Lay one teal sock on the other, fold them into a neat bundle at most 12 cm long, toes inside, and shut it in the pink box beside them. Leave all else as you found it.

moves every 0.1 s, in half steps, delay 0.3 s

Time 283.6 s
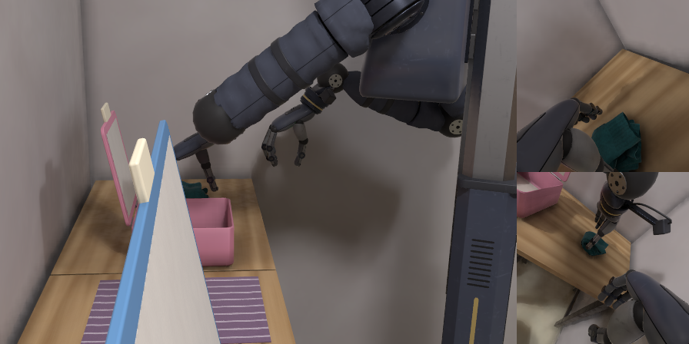C516 R517607638501600501400501500038t515520624i521573625m504573625r488574621l472576609e617582648 L461618619500600500600500494096t515512623i521394624m504394626r487393621l472396602e484560536

hold
hold
hold
L500502500
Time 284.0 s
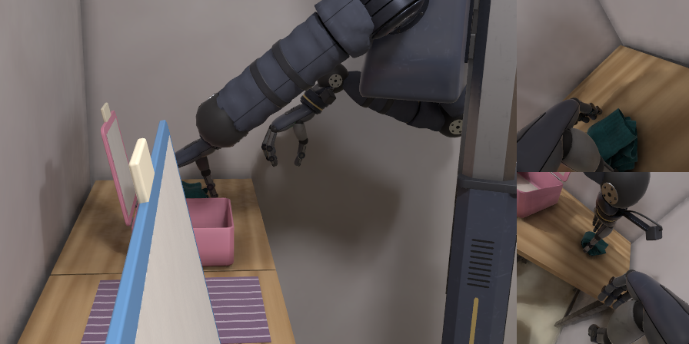C516 R517607638501600501400501500038t515520624i521573625m504573625r488574621l472576609e617582648 L461622619500600500600500494096t515512623i521394624m504394626r487393621l472396602e485562536

L502504502
L502506502
L502508502
L502508502
L502508502500498500500
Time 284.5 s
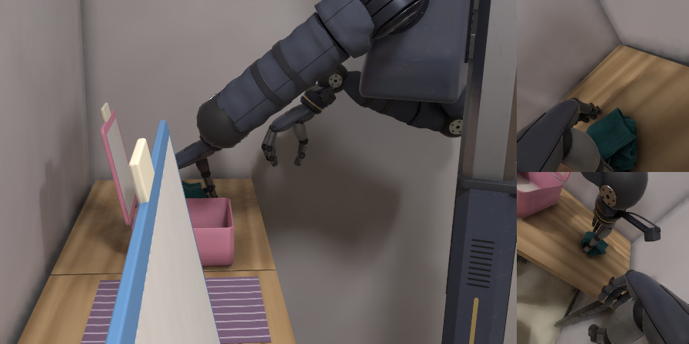C516 R517607638501600501400501500038t515520624i521573625m504573625r488574621l472576609e617582648 L461623619500600500600500494096t515512623i521394624m504394626r487393621l472396602e486562537

hold
L500502500
hold
hold
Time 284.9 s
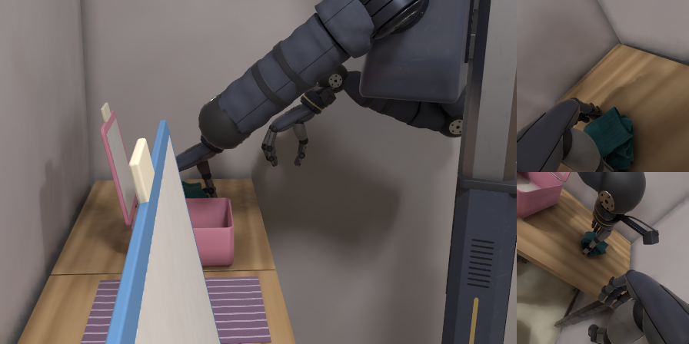C516 R517607638501600501400501500038t515520624i521573625m504573625r488574621l472576609e617582648 L462624619500600500600500494096t515512623i521394624m504394626r487393621l472396602e486563537

Lt500490501i500508501m500508499r500509500l500506503
Lt500486501i500512501m500511499r500513500l500509505
Lt500486501i500512501m500512500r500512500
Li500512500m500513501r500512500l501506503
L500500500i500511500m500512500r500511500l501508503
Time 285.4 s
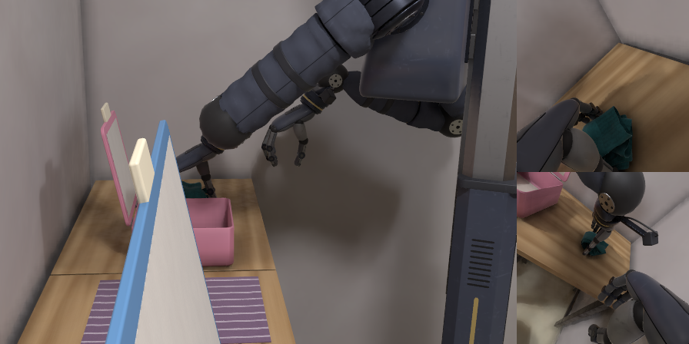C516 R517607638501600501400501500038t515520624i521573625m504573625r488574621l472576609e617582648 L462625619500600500600500495095t515508624i521399625m504398625r487398622l472399604e487563538

Li500504500m500505500r500505500l501509502
Lt499498498i500504500m500505500r500504500l500504501
Lt500502500m500501500r500505500l500506500
Lt500497500i500506500m500504500r500508500l500507500
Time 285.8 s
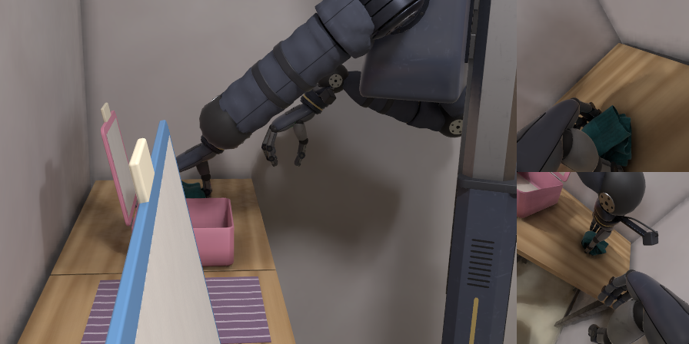C516 R517607638501600501400501500038t515520624i521573625m504573625r488574621l472576609e617582648 L462624619500600500600500495067t515496626i521414625m504414625r487414621l473409608e487563538

Lt500493501i500507500m500505500r500507500l500508500
Lt500492500
Lt500493500i500505500m500504500r500503500l500503500
Lt500494500i500504500m500503500r500504500l500503500
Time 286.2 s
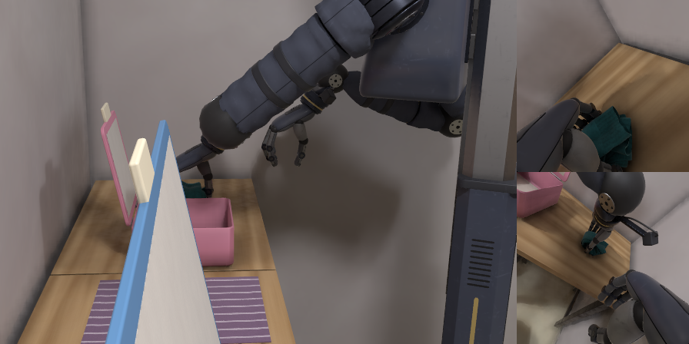C516 R517607638501600501400501500038t515520624i521573625m504573625r488574621l472576609e617582648 L461625619500600500600500495064t515495625i521417625m504416625r487420621l473418609e487563538

Li500505500m500504500r500505500l500505500
Lt500497500m500504500r500506500l500505500
Li500504500m500504500r500505500l500505500
Lm500504500r500505500l500504500
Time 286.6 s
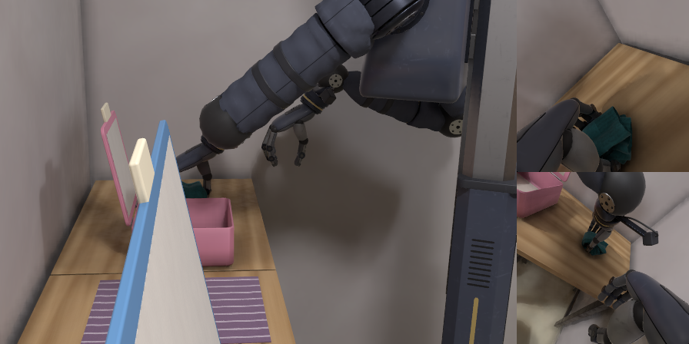C516 R517607638501600501400501500038t515520624i521573625m504573625r488574621l472576609e617582648 L462624619500600500600500495051t515488625i521423626m504421625r487424622l473423609e487563538

Lt500499499i500503500r500504500l500504500
Lm500503500r500504500l500503500
Lt500499500i500503500l500503500
Li500503500m500502500r500502500
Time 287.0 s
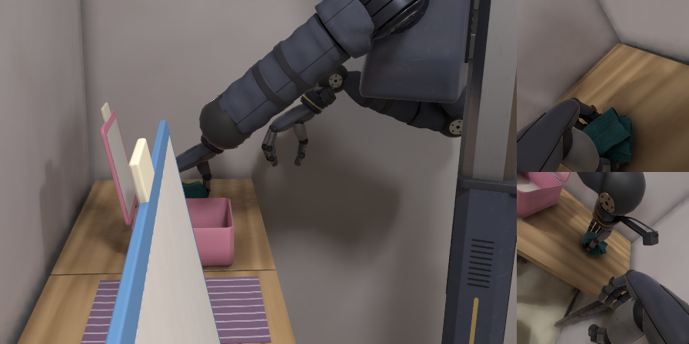C516 R517607638501600501400501500038t515520624i521573625m504573625r488574621l472576609e617582648 L461624619500600500600500495045t515486625i521426626m504426625r487431622l472428609e487563538

Lm500502500r500502500l500502500
L500498500t500498500i500503500m500502500l500502500
L500496500m500502500r500502500l500502500
L500490500i500503500m500502500r500502500l500502500
L500486498t499497500m500502500r500502500l500502500
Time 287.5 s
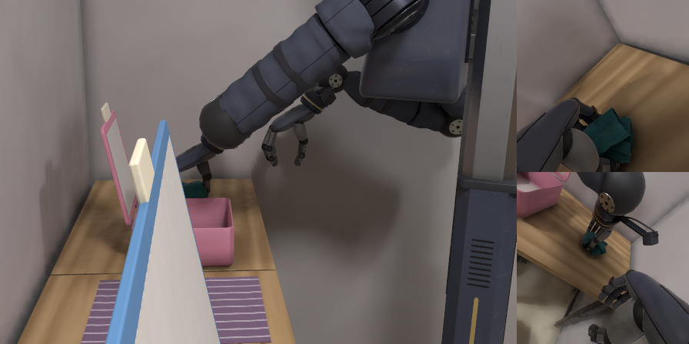C516 R517607638501600501400501500038t515520624i521573625m504573625r488574621l472576609e617582648 L461624619500600500600500495042t516486625i521428626m504429625r487434622l472432609e486563538

L500484498i500502500m500502500r500502500l500502500
L500482498498502500500i500502500m500502500r500502500l500502500
L500480500t500498500i500502500m500502500r500502500l500502500
L500480500t500497500i500502500m500502500r500502500l500502500e490488499
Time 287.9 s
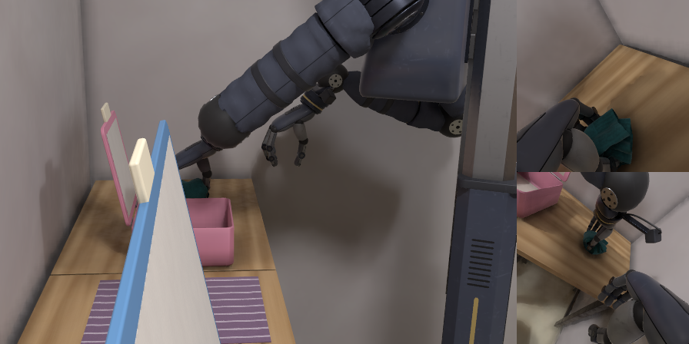C516 R517607638501600501400501500038t515520624i521573625m504573625r488574621l472576609e617582648 L462622619500600500600500495038t515484625i521432626m504431625r487436622l472434609e486562537

L500480498i500502500m500502500r500502500l500502500
L500480496t500497500i500502500m500502500r500502500l500502500
L500480496i500503500m500502500r500503500l501502500
L500480496t500497500m500502500l501502500
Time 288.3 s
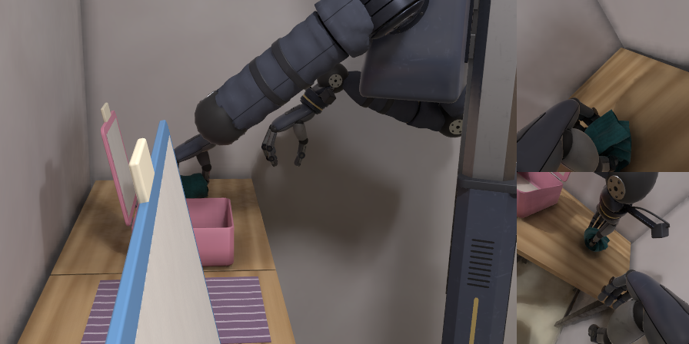C516 R517607638501600501400501500038t515520624i521573625m504573625r488574621l472576609e617582648 L462618619500600499600500494033t515482625i521434626m504433625r487438622l472437609e485561537

L501484494m500502500r500503500l500502500
L501486494t500497500i500502500m500503500l500502500
L500488496t500497500i500502500r500502500l500503500
L500490498i500503500m500502500r500502500
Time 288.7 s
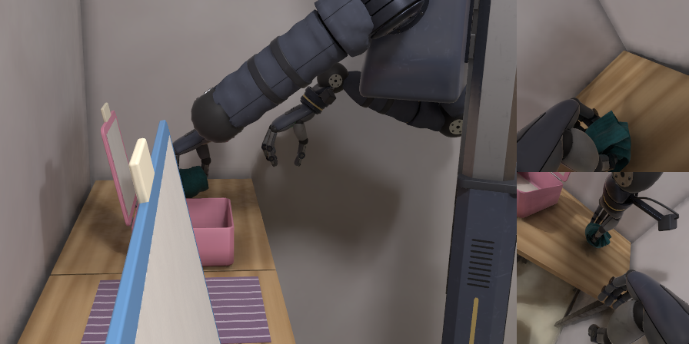C516 R517607638501600501400501500038t515520624i521573625m504573625r488574621l472576609e617582648 L462614618500600499600500494028t515480625i521437626m504436625r487441622l473439609e483560536

L500492500t500497499m500502500r500503500l500503500
Lt500496499i500503499m500503500
Ll500502500
hold
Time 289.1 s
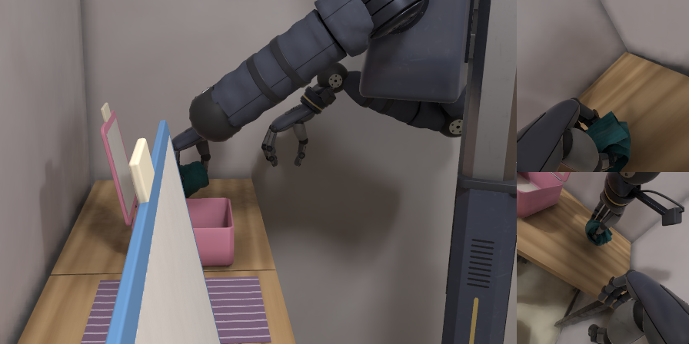C516 R517607638501600501400501500038t515520624i521573625m504573625r488574621l472576609e617582648 L462612617500600499600500494024t516477625i521439626m504438625r487443622l472442609e482559535

hold
Lr500501500
hold
L500498498
L500492496
L501484492
L501476488
L501474486
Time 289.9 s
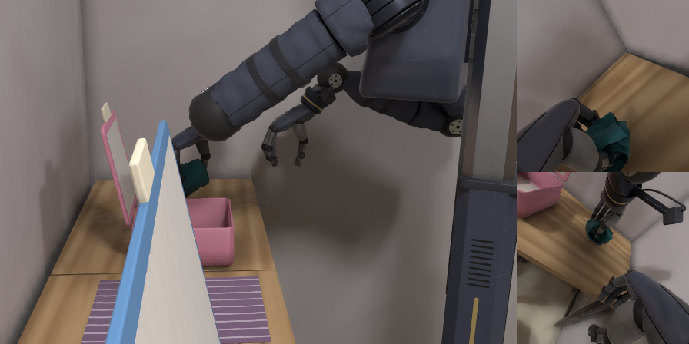C516 R517607638501600501400501500038t515520624i521573625m504573625r488574621l472576609e617582648 L462611617500600499600500494019t516475624i521441625m504440626r487446622l472444609e482559535

L499474486
L500474484500500500500e487488485
L500472482e488486483
L500472478e490490479
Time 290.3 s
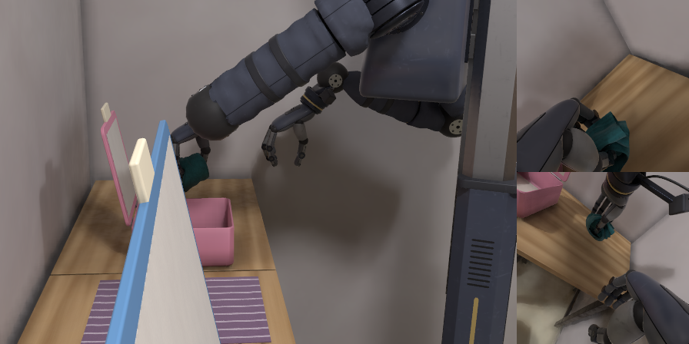C516 R517607638501600501400501500038t515520624i521573625m504573625r488574621l472576609e617582648 L462607615500600499600500494019t516475624i521441625m504440626r487446622l472444609e481558533

L502474476500500500500e492492477
L503478474e492494475
L503480472e493494473
L501482468e495494469
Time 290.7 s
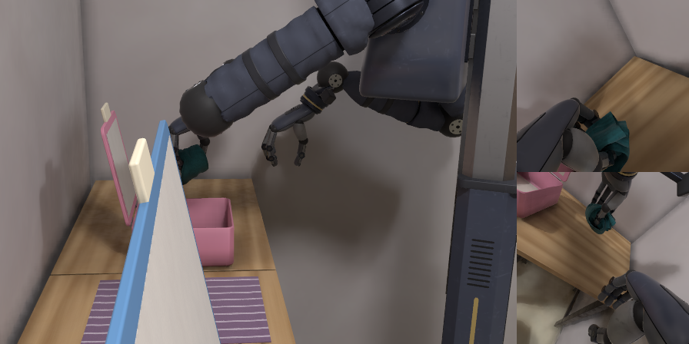C516 R517607638501600501400501500038t515520624i521573625m504573625r488574621l472576609e617582648 L462601611500600500600500494019t516475624i521441625m504440626r487446622l472444609e479555529

L504482464e495494465
L504484458500500500500e496494461
L505486454e496494457
L505484452
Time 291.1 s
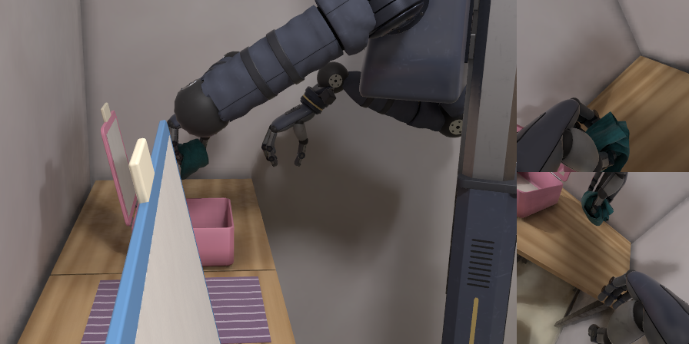C516 R517607638501600501400501500038t515520624i521573625m504573625r488574621l472576609e617582648 L462597605500600500600500494019t516475624i521441625m504440626r487446622l472444609e477554523

L505486450
L503488448
L503492448
L503494448
